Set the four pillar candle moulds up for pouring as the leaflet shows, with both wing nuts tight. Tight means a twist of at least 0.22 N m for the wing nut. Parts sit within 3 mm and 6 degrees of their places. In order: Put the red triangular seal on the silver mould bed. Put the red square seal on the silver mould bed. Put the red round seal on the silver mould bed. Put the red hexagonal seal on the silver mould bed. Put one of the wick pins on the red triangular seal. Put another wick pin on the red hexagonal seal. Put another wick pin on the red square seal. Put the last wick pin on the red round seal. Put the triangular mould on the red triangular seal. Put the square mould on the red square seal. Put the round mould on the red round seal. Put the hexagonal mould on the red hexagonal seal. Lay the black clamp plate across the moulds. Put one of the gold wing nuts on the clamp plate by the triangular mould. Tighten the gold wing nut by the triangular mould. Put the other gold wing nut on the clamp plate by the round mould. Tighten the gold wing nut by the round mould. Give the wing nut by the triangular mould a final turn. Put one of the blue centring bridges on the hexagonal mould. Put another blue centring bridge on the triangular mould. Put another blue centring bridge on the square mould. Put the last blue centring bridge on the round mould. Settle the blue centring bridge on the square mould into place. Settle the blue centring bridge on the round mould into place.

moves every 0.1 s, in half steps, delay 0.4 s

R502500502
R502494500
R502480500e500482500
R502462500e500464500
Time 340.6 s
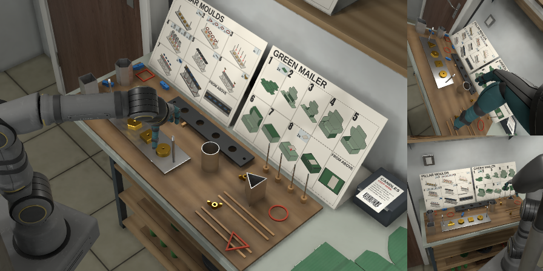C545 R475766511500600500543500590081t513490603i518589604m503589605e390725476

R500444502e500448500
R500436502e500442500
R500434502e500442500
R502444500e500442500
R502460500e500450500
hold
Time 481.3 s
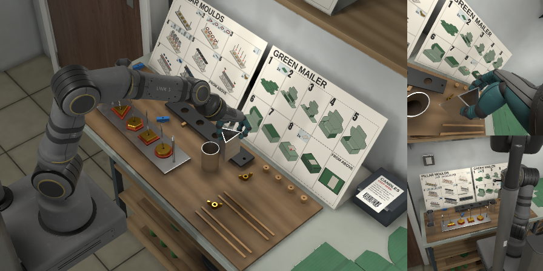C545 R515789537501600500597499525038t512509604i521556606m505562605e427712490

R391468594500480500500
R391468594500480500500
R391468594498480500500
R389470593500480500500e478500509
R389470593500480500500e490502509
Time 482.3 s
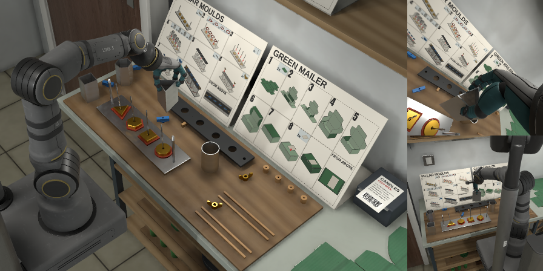C545 R472777574502600499587499549037t512509604i521556605m505562605e412710493

R393490594502486500500
R398516589502488500500
R417556572502490500500
R441594551e541536572
R465622529e535534560
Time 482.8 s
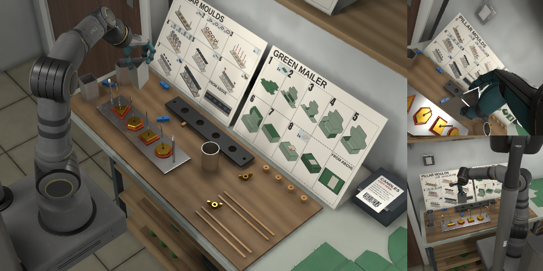C545 R450772592503600498580499560037t512509604i521556605m504562605e424712499

R484636514
R493634505500498500500
R498626500
R500604498
R501578496
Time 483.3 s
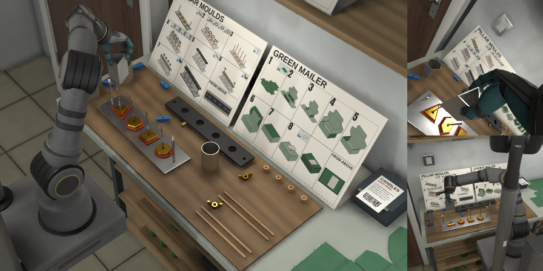C545 R437786604503600499577498564037t512509604i521555605m504562605e433719513

R501548496
hold
hold
hold
hold
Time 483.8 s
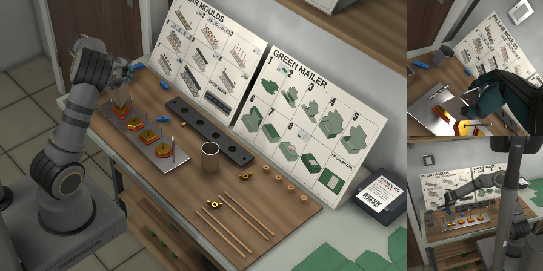C545 R436808605503600499577498564037t512509604i521555605m504562605e436724520

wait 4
R502496498
hold
hold
R502498498
hold
hold
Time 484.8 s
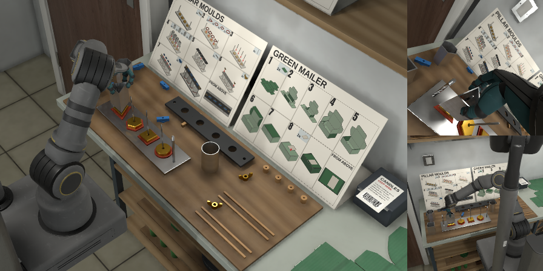C545 R436810604503600499577498564037t512509604i521555605m504562605e436724520

R502502498
R502506498500500502500
R502510498
R502512498
R502512498502500502500
R502512498
R502512498
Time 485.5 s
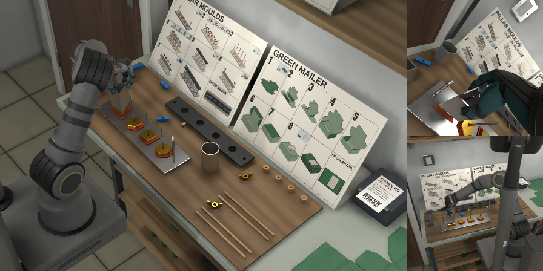C545 R436810604502600499577499564037t512509604i521555605m504562605e436725520

R500512498
R500512500
R500512500t500512499i497493498m502495498
R502512498
R502510498
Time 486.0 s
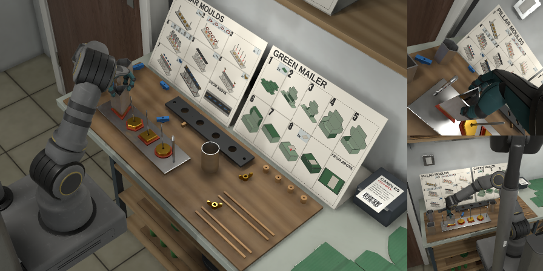C545 R436813604502600499577499564037t512509604i521555605m504562605e436725521

R502508498
R502506498
R502504500
hold
hold
